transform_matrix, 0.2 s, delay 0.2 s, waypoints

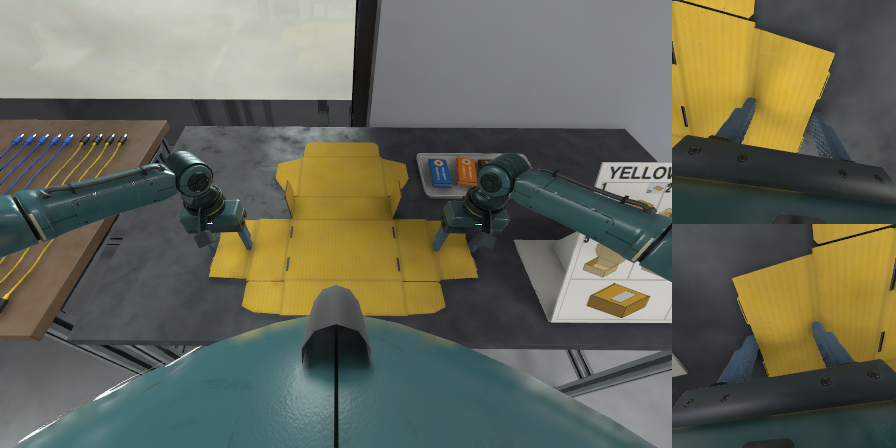R 480 -263 15, 0 7 -100, 0 100 7, 70. L 482 234 15, 0 -7 -100, 0 100 -7, 70. Base. Head 0 52. Camera 104 0 564, 62 0 -78, 0 -100 0
right matrix: -1.000 -0.005 0.003 0.480 -0.005 0.998 0.069 -0.263 -0.003 0.069 -0.998 0.015; gripper: 0.070
left matrix: -1.000 0.003 0.000 0.482 0.003 0.998 -0.067 0.234 0.000 -0.067 -0.998 0.015; gripper: 0.070
base: 0.000 0.000 0.000
head: 0.001 0.900

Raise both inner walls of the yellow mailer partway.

right matrix: -1.000 0.001 0.005 0.479 0.002 0.998 0.068 -0.250 -0.005 0.068 -0.998 0.057
left matrix: -1.000 0.005 -0.005 0.482 0.005 0.997 -0.075 0.220 0.004 -0.075 -0.997 0.056
base: -0.001 0.000 0.000
head: 0.003 0.898
